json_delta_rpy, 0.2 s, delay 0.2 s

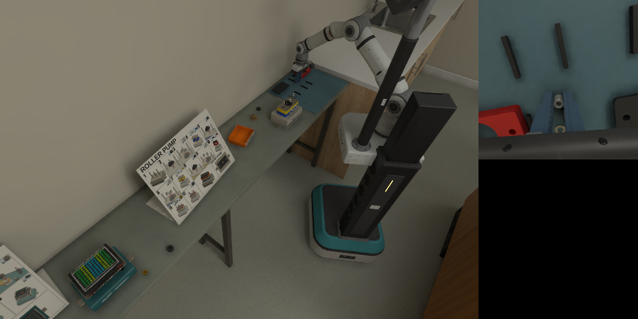R 532 435 897, 0 0 -100, -77 64 0, 12. Base. Camera -1085 603 1947, 65 8 -75, 13 -99 0

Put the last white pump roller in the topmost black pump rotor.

{"arm": {"position": {"x": -26.6, "y": 5.7, "z": 22.2}, "rotation": {"roll": 0.0, "pitch": 0.0, "yaw": -5.2}, "grip": 0.00}}
